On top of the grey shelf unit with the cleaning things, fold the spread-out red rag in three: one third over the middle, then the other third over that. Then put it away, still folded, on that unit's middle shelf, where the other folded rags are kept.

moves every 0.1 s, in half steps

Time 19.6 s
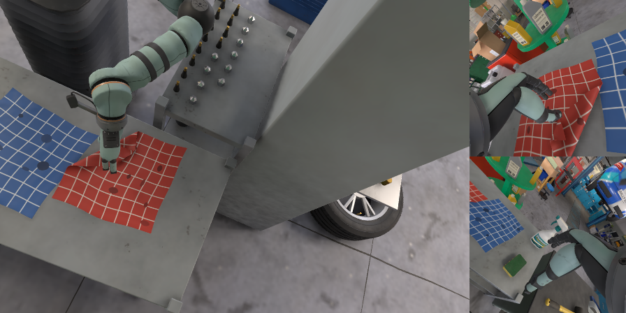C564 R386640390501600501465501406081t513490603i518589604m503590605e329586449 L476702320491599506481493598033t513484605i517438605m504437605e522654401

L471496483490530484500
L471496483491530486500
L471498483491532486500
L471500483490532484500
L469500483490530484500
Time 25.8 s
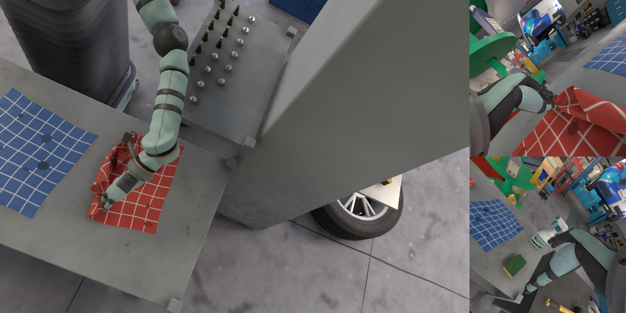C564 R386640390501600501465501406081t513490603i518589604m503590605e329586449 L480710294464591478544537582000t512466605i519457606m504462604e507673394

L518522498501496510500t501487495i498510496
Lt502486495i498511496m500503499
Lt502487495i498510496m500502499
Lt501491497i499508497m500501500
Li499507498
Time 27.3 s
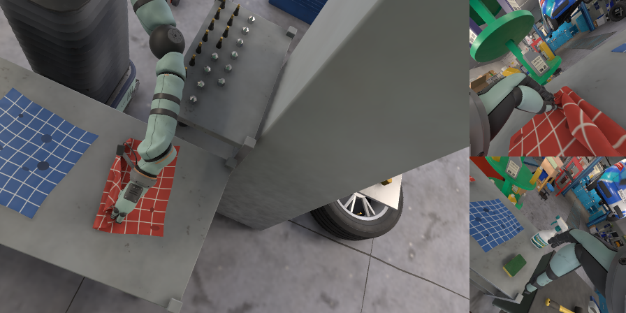C564 R386640390501600501465501406081t513490603i518589604m503590605e329586449 L485714287471591470521537590000t512467605i518458605m504463605e506673394

Le499494496
hold
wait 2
Lm500500499
L499494504t501496499i499500500m499494501
L499492504t501507500i500489501m499486502
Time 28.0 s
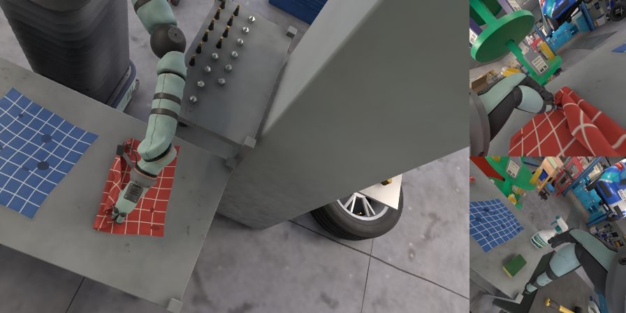C564 R386640390501600501465501406081t513490603i518589604m503590605e329586449 L485714287471591469521537590000t512468605i518457606m503460605e507672393

L501490502t501515500i500483500m500480501
L503488501t501515499i500483500m500486500
L505486502499500498500t500510499i500489499m500489499
L507482502501500491500t500504499
L508476499503500484500m500496500
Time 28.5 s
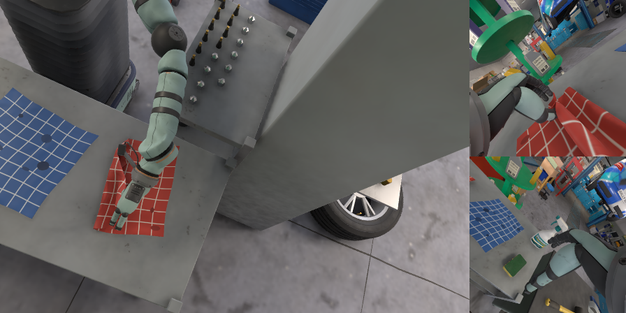C564 R386640390501600501465501406081t513490603i518589604m503590605e329586449 L487711286475592470523535591029t513482604i518440605m503440605e507670393

L508466497505500477500
L508456504507500470500
L509452526507502478500
L514456552507504489500
L515472569507506495500
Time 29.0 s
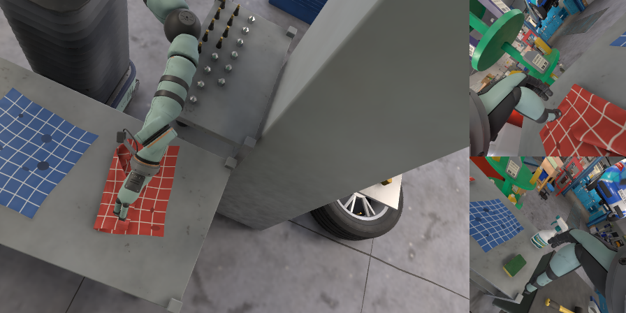C564 R386640390501600501465501406081t513490603i518589604m503590605e329586449 L491701293492597476530525592030t513482604i518440605m503439605e515659395

L515490573
L513500576504504499500
L511508581506504498500
L510514583
L508518580504504499500
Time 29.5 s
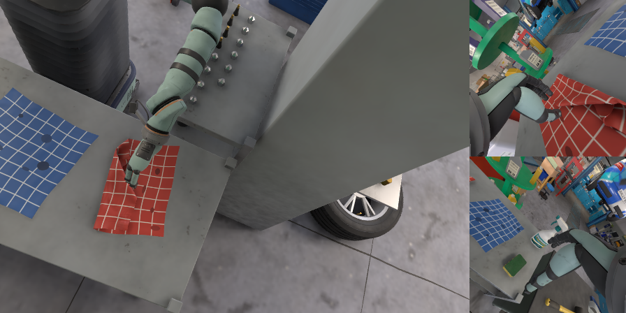C564 R386640390501600501465501406081t513490603i518589604m503590605e328586449 L495704314493598479533522592030t513482604i518440605m503439605e529648410

L506512553
hold
L498498505
hold
L497496503503498501500
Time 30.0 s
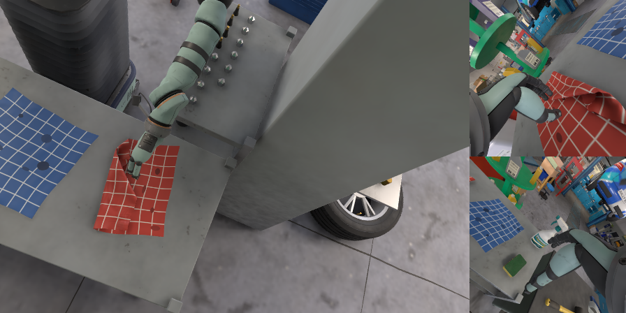C564 R386640390501600501465501406081t513490603i518589604m503590605e328586449 L495706318493598481534521592030t513482604i518440605m503439605e531644414

L494496508504486501500
L491496511504472501500
L489496512504466501500
L489496510506464500500
L489498510507464502500
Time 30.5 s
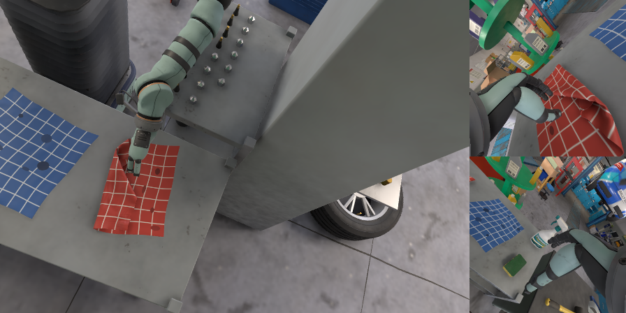C564 R386640391501600501465501406081t513490603i518589604m503590605e328586449 L493706320497599485508515599030t513482604i518440605m503439605e531644413

L491498510507464502500e494510489
L491498510506466500500e490512484
L489500512506466500500e490516484
L489498512505466502500e487516481
L489502510507466502500
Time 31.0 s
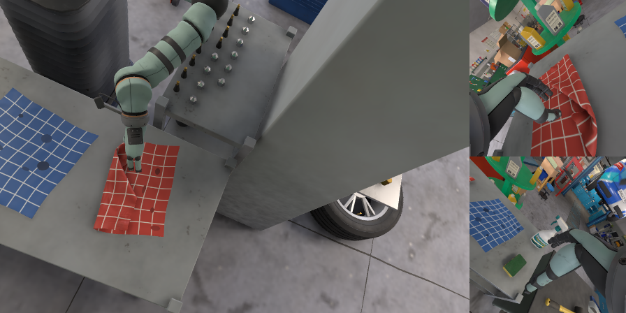C564 R386640390501600500465501406081t513490603i518589604m503590605e329586449 L491707323500600490475509596030t513482604i518440605m503439605e528647410

L489502510506466500500
L489504510506466500500
L489508510506466500500
L489514510507466502500
L491522510506470500500
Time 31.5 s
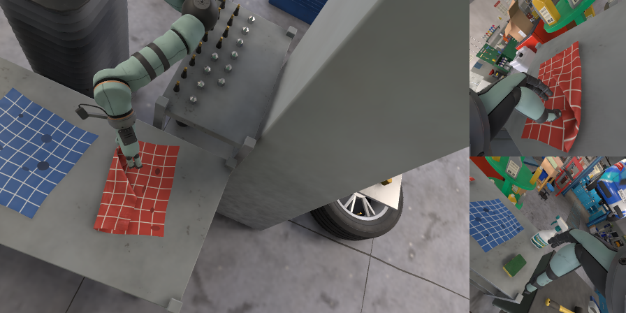C564 R386640390501600501465501406081t513490603i518589604m503590605e329586449 L488710325501600497446503584030t513482604i518440605m503439605e524652404

L492530507504476501500
L496528506
L498520505502496499500
hold
L499500503
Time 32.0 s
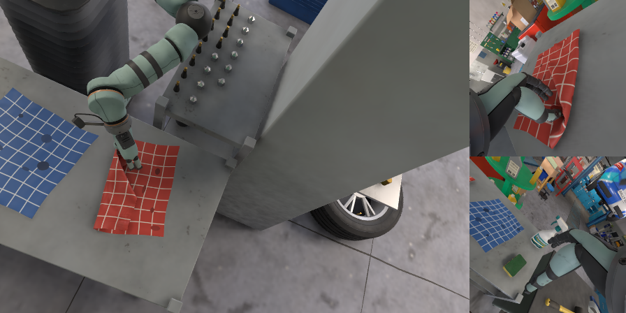C564 R386640390501600501465501406081t513490603i518589604m503590605e329586449 L488716326501600499439501579030t513482604i518440605m503439605e521657401

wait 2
Lt500497500i500502500m500503500
L499496503t500495500i500504500m500505500
L497496503i500504500m500505500
Lt500496500i500504500m500505500
Lt500496500i500504500m500505500
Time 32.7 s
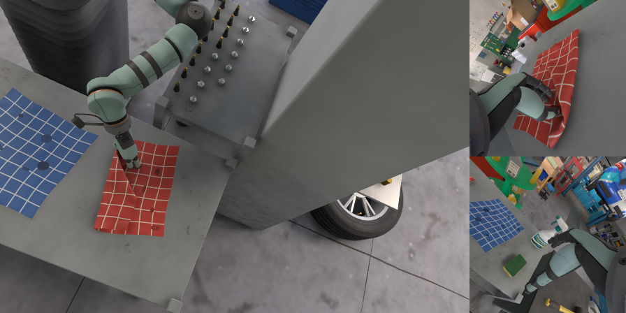C564 R386640390501600501465501406081t513490603i518589604m503590605e329586449 L487717326501600500439501579020t513477604i518444605m503445605e521658401

Li500504500m500505500
Lt500497500i500505500m500506500
Lt500496500i500505500m500506500
Li500505500m500506500
Lt500496500i500505500m500506500
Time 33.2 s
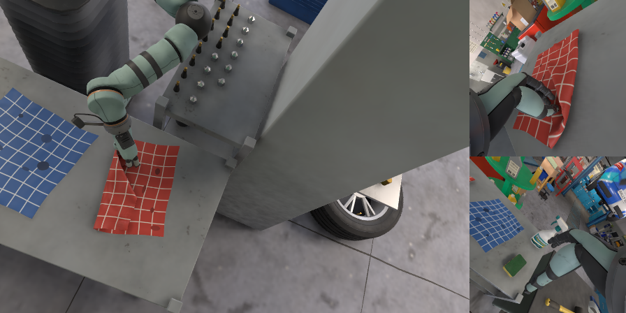C564 R386640390501600501465501406081t513490603i518589604m503590605e329586449 L487717326501600500439501579008t513472604i518451605m503453606e521658401

Lt500496500i500505500m500506499
Lt500496500i500505500m500506499
Lt500496500i500505500m500505500
Lt500496500i500506499
Lt500496500i500506498m500502500
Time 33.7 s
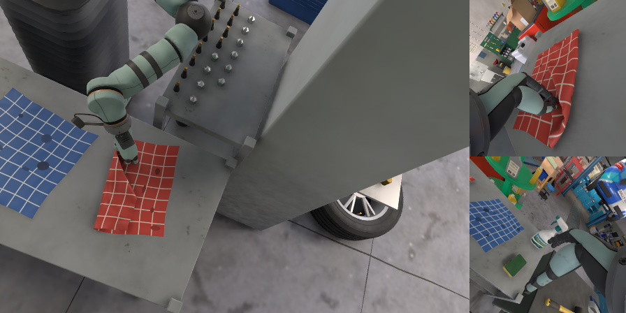C564 R386640390501600501465501406081t513490603i518589604m503590605e329586449 L487716326501600499439501579000t513467605i518457606m503461606e521658401

Lt500495500
Lt500494500
Lt500493499
Li499501500m500502499
Lt501490496i499504498m501503498
Lt501486495i498508497m501505498
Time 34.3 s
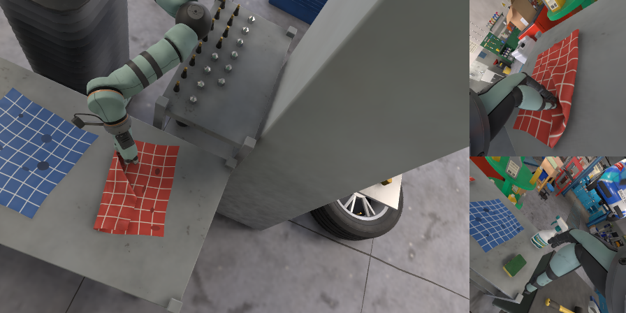C564 R386640390501600501465501406081t513490603i518589604m503590605e329586449 L487717326501600499439501579000t513464605i518458605m503461606e521658401

Lt501486494i498510496m501505497
hold
hold
L497496503497500499500i500510496
hold
L497496503
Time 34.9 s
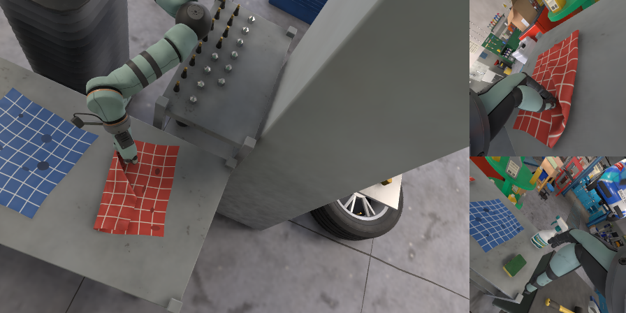C564 R386640390501600501465501406081t513490603i518589604m503590605e329586449 L487717326501600498439502579000t512463604i517458606m504462605e521658401

hold
L497496503
L495496504497500499500
hold
L498496505
hold
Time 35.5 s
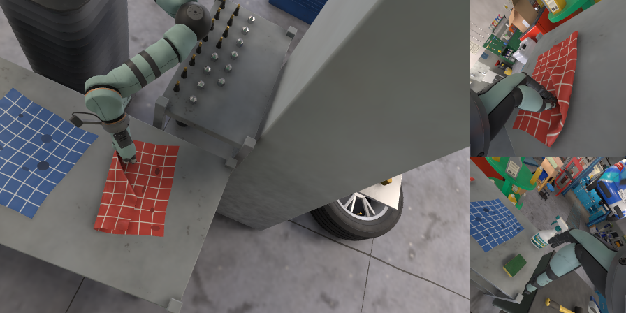C564 R386640390501600501465501406081t513490603i518589604m503590605e329586449 L486717326502600497439503579000t512463604i517458606m504462605e521658401

L499494503
L499492503
L499492503
L499490504
L501484510
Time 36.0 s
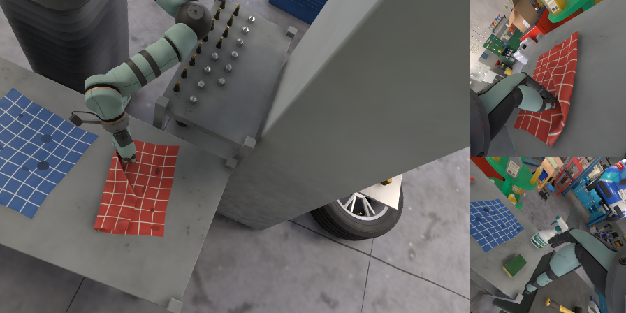C564 R386640390501600501465501406081t513490603i518589604m503590605e329586449 L486716326502600498439503579000t512463604i517458606m504462605e521657401

L503480516
L507478525
L510478535
L512484540t501498499i500502499m500497500
L512494542t501499500i500501500m500496500
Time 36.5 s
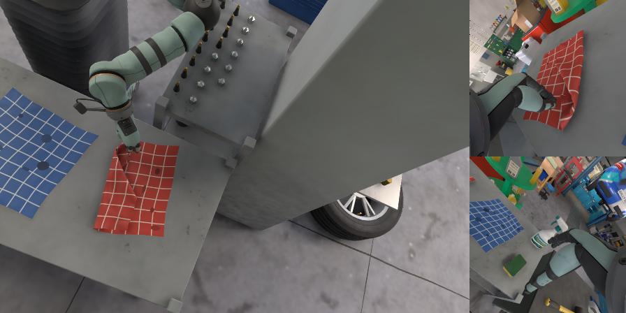C564 R386640390501600501465501406081t513490603i518589604m503590605e329586449 L489711333502600497439503579000t512463604i518457606m504461605e525651406

L510502541t500499499
L508508535t500497499i500503499m500499500
L505512528
L502512518t500496499i500504499m500501500
L501506510
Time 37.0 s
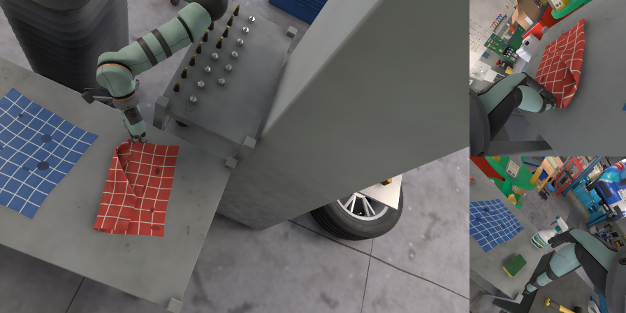C564 R386640390501600501465501406081t513490603i518589604m503590605e329586449 L491714341502600497439503579000t512464604i518457606m504459605e529648410

hold
Lt500498499i500503499
Li500502499
Lt500498499
Lt500497499i499503499
Lt500496499
hold
hold
Lt500497499i500503499
Lt500498499
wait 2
Lt500497499
Lt500496499i499503499
hold
Lt500497499
Li499502499
hold
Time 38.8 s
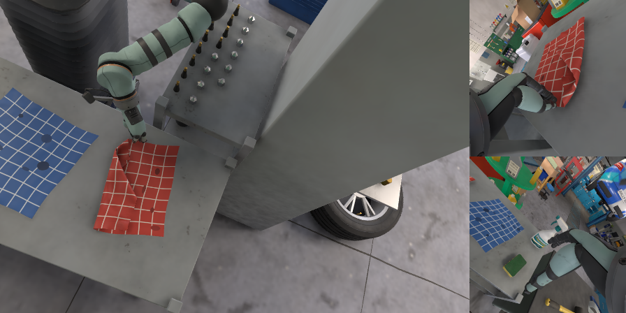C564 R386640390501600501465501406081t513490603i518589604m503590605e329586449 L491715342502600498439503579000t512464604i518457606m504459605e529648410

Li500503499
hold
Lt500497499
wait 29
Li499502499
hold
hold
Li500503499
hold
hold
hold
hold
hold
hold
hold
hold
hold
hold
hold
Li499503499
hold
hold
hold
hold
hold
hold
hold
hold
hold
hold
hold
hold
hold
hold
hold
hold
hold
hold
Lt500497498i500502499
hold
hold
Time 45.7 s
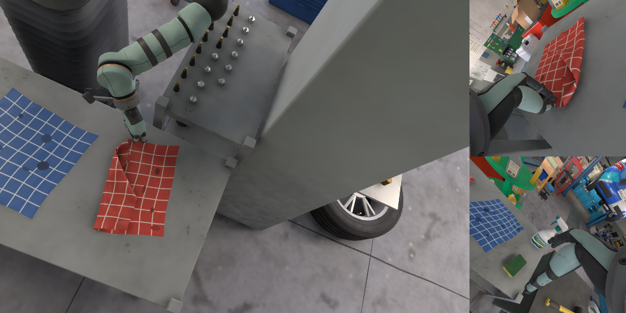C564 R386640390501600501465501406081t513490603i518589604m503590605e329586449 L491715342502600498439503579000t512463603i519457606m504459605e529648410

L497478492t500498499
L497460480499500498500t499505501i500496501m500494501
L495464466501500497500t499515501i500487501m500483502
L491478455505500496500t499519500i500486500m500482500
L488488453506500494500t500515500i500484500
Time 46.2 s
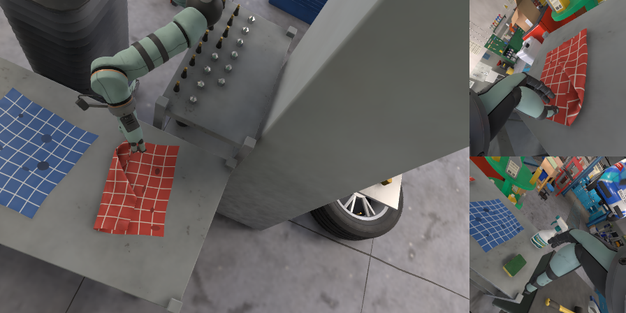C564 R386640391501600500465501406081t513490603i518589604m503590605e329586449 L490708333504600500439502579021t512478604i519445606m503444606e526650406

L488496458504500494500i499491500m500493499
L489512474
L492526490i499500499
L493528498
L494524502t501499500
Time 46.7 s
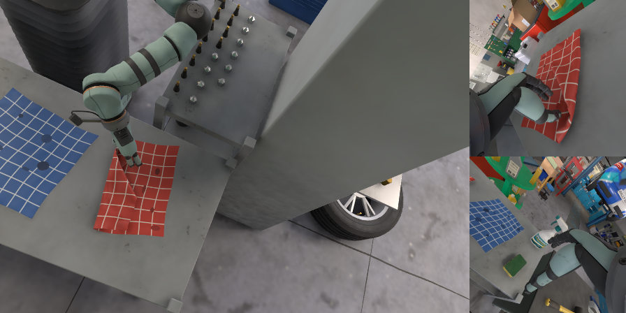C564 R386640390501600500465501406081t513490603i518589604m503590605e329585449 L488714327506600502439502579031t512483604i518439605m503439605e521657401

L496520506
L498514505
L499506503
hold
hold
L498498505499500498500t500496501i500505500m500506500
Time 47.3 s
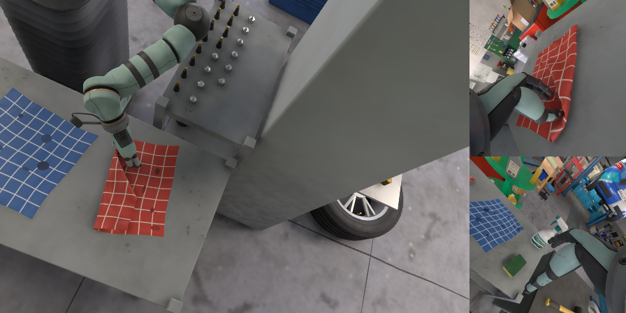C564 R386640391501600500465501406081t513490603i518589604m503590605e329586449 L487717327506600502439502579030t512482604i518439605m503439606e520659401

L494498508497500497500
L494498508t500496500i500505500m500506500
L496498508t500495500i500505500m500506500
L496498508t500496500i500505500m500506500
L494498508i500505500m500506500
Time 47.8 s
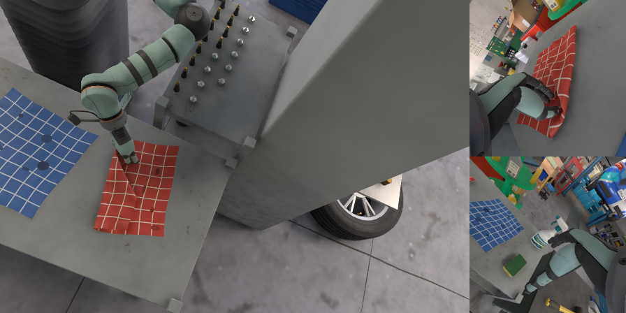C564 R386640390501600501465501406081t513490603i518589604m503590605e329586449 L486717329507600500439504579015t512475604i518447605m503448606e520659401

Lt500496500i500505500m500506500
L496498506t500496500i500505500m500506500
L494498508t500496500i500505500m500506499
L494498508t500496500i500506500m500506499
L496496506t501496501i500506500m500506500
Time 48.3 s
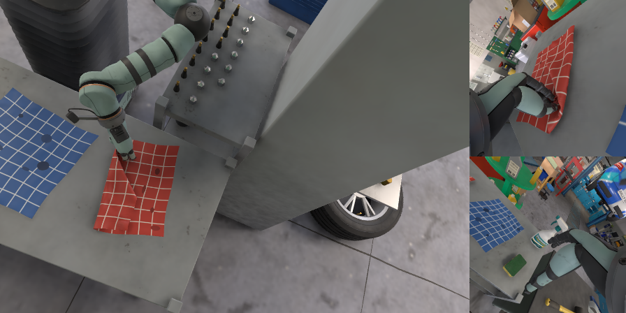C564 R386640390501600501465501406081t513490603i518589604m503590605e329586449 L485717330507600500439504579001t512469604i518453606m503457605e520659401

L496496506t500496500i500507499m500505500
L498496505t501494500i499508498
L499496504t501493499i499505498
L499494503t501491498i499506498m501505498
L499492503t502486495i499509496m501507496
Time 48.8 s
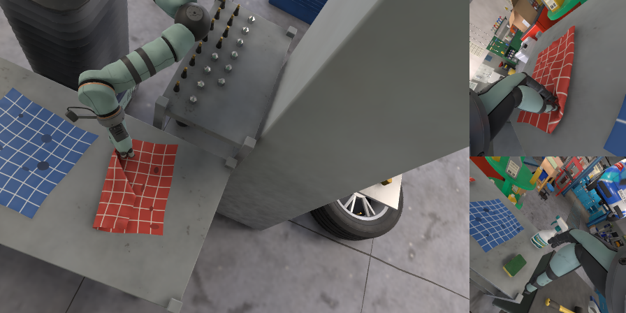C564 R386640390501600501465501406081t513490603i518589604m503590605e329586449 L485717331507600500439504579000t512469606i518456606m503459607e520658401

L500486506t502483494i499512496m501508496
L501480510
L504476518
L505478526t502483494
L505484532i497507497
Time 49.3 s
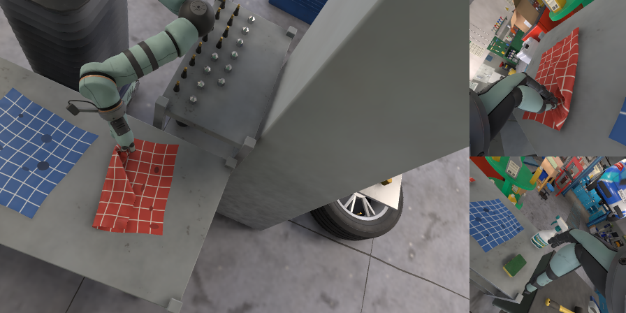C564 R386640390501600501465501406081t513490603i518589604m503590605e329586449 L486713334507600500439504579000t513465605i520461604m504461606e523655403

L505492534
L505500532
L503506528
L503508522
L502506518
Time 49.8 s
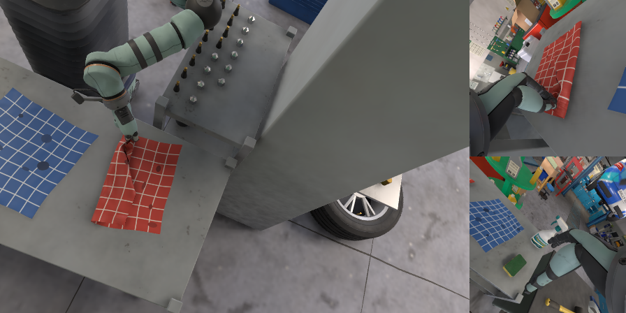C564 R386640390501600501465501406081t513490603i518589604m503590605e329586449 L487714341507600500439504579000t512465605i518460605m504461606e526652407

L501502510
hold
hold
hold
L501496502505492509500
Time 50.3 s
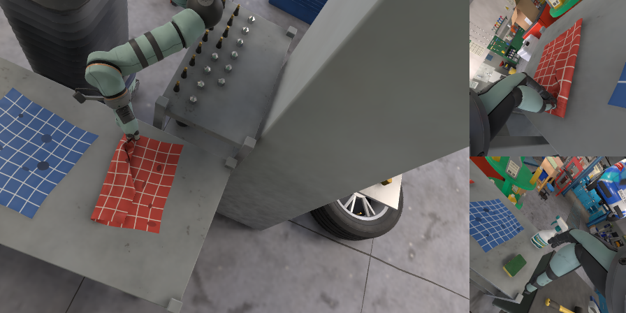C564 R386640390501600501465501406081t513490603i518589604m503590605e329586449 L487715342506600501438503579000t512465605i518460605m504461606e526652407

L503494501508482518500
L504492501510480522500
L506492500510480522500
L506494500512478521500
L506494500512478521500
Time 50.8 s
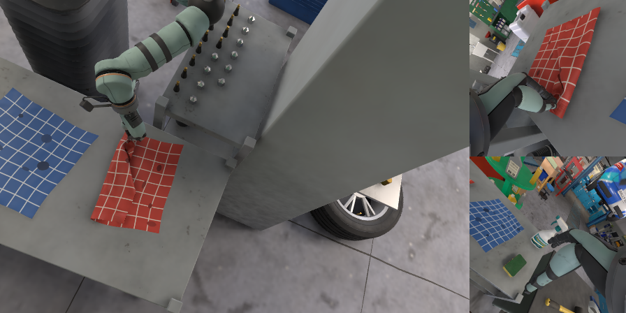C564 R386640390501600501465501406081t513490603i518589604m503590605e329586449 L488714342484598510425481564000t512465605i518460605m504461606e527649408

L504494501510480522500
L504494501510480522500
L507494502510480522500
L505494502512480521500
L505494502512480521500
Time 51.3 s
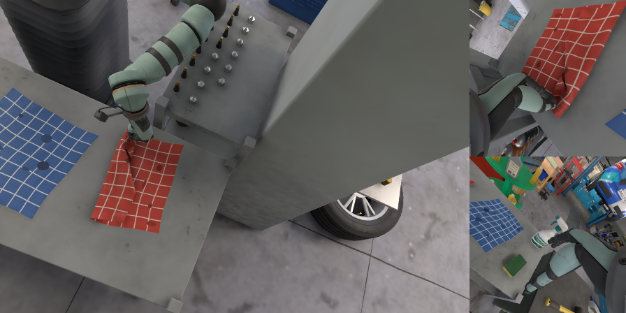C564 R386640390501600501465501406081t513490603i518589604m503590605e329586449 L489713342462591515421459546000t512465605i518460605m504461606e528648408

L504494501509480520500
L503496501506488513500
L501496502
hold
hold
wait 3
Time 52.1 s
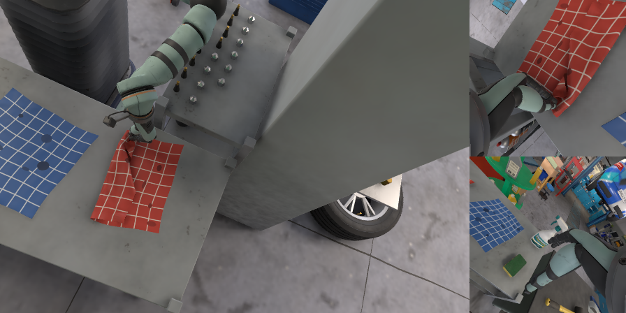C564 R386640390501600501465501406081t513490603i518589604m503590605e329586449 L490713342454587515421452538000t511465605i518461605m504461606e528647409

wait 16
Li499507497
hold
hold
hold
hold
L501496504t503487495
L503494503t503493497i500501499m499500498
L504492501t502508500i501486503m499487501
L504492501t502516501i501480502m500480500
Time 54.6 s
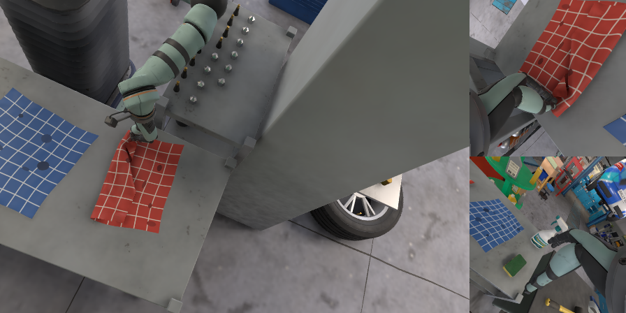C564 R386640390501600501465501406081t513490603i518589604m503590605e329586449 L491712342454587516421452538000t511467604i518457606m503453607e528647409

L507490502t502519500i500478501m500480499
L511490501497500499500t501515500i499485499
L513488500495504493500i499491499m500494499
L515484501494508487500
L518478502489514481500t500501500
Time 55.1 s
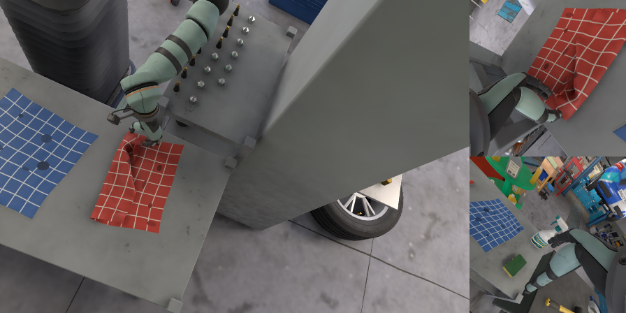C564 R386640390501600501465501406081t513490603i518589604m503590605e329586449 L495710341460591514420459544035t513484605i518437606m503437605e529645410

L516474503485518475500
L510472505483518474500
L505472507483518474500
L499474509485518474500
L494480508485518474500
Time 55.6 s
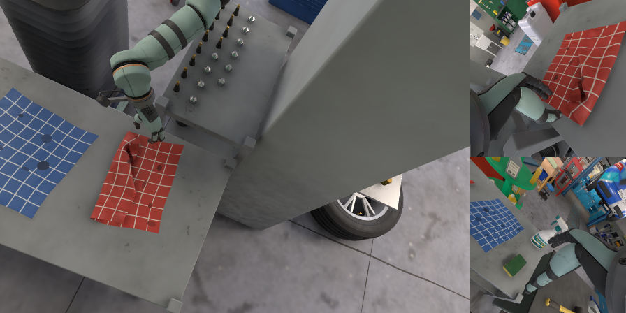C564 R386640390501600501465501406081t513490603i518589604m503590605e329586449 L497704342486599504423487562035t513485605i518437606m503437605e530639413

L493488509485518474500
L491492510485516475500
L494494506491510486500
L497496503
hold
hold
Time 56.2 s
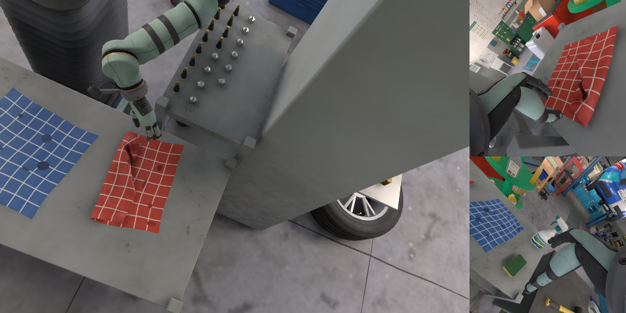C564 R386640390501600501465501406081t513490603i518589604m503590605e329586449 L497703342500600496428503570035t513485605i518437606m503437605e530639413

L496498499490508491500
L493498498480516484500
L493500498477518483500
L493504498477518483500
L492506496477518483500
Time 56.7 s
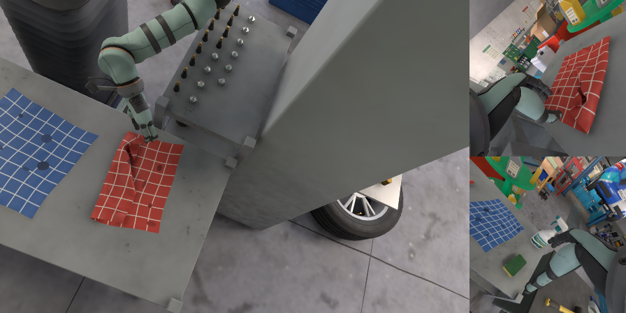C564 R386640390501600501465501406081t513490603i518589604m503590605e329586449 L496704341511597480439523576035t513484605i518437606m503437605e531641414

L492508496477518483500
L493510498477518483500
L493510498477516483500
L493512498478516484500
L495516498480514486500e499522496
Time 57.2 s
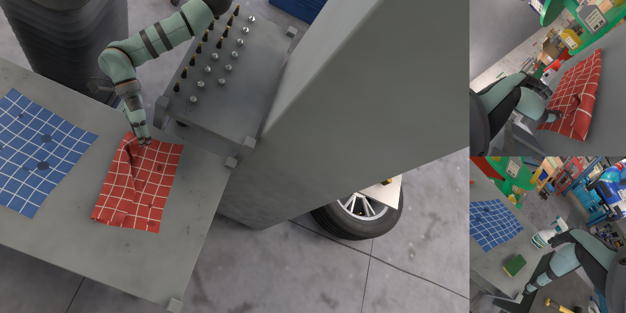C564 R386640390501600501465501406081t513490603i518589604m503590605e329586449 L494707338521588457458548577035t513484605i518437606m503437605e531648414

L497520497485510488500e495524493
L494522496491508493500e497532497
L495518493e497526497
L497512492
L497504491
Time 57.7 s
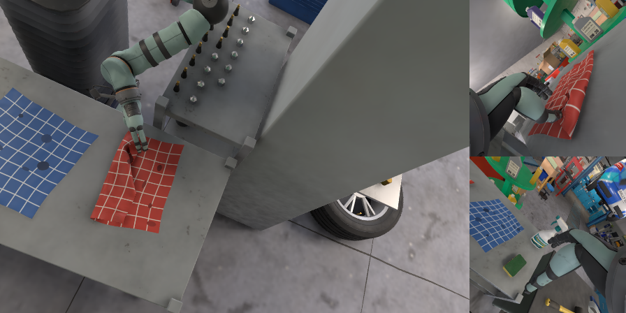C564 R386640390501600501465501406081t513490603i518589604m503590605e329586449 L494713336523583450465556576035t513484605i518437606m503437605e530654413

L496500489
L495496487
L495496487
L497496492
hold
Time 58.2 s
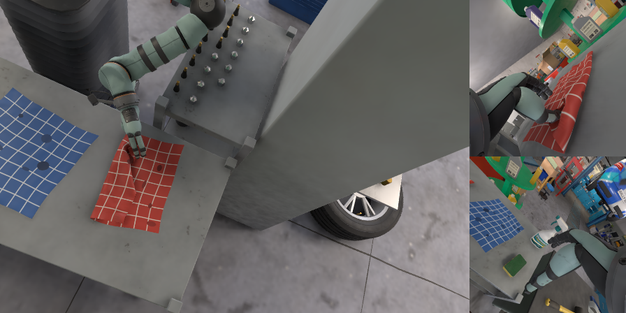C564 R386640390501600501465501406081t513490603i518589604m503590605e329586449 L493713332523583450465555576035t513484605i518437606m503437605e529656411

hold
hold
L497500503t500494500i500507500m500505500
L495502504
L495502504i500507500m500505500
L497502503t500496500i500507500m500505500
